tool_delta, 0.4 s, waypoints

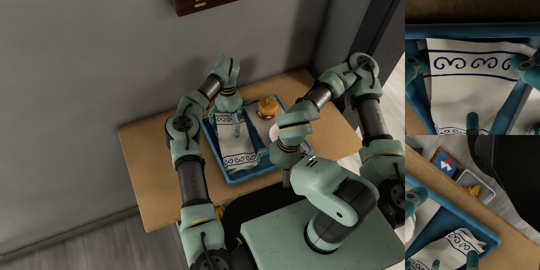R 189 891 445, 1 100 -1, -87 0 -50, 118, tips 0 -67 147, 58 33 147, -58 33 147. L 51 977 682, 6 98 -20, 65 11 75, 102, tips 0 59 147, 51 -30 147, -51 -30 146. Base. Camera 1006, -4 84 54, 100 5 0

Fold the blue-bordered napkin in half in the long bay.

R500500500500500500501t500500500i500500500m500500500 L502498503500499499508t500503500i507495500m500500500 B500500500
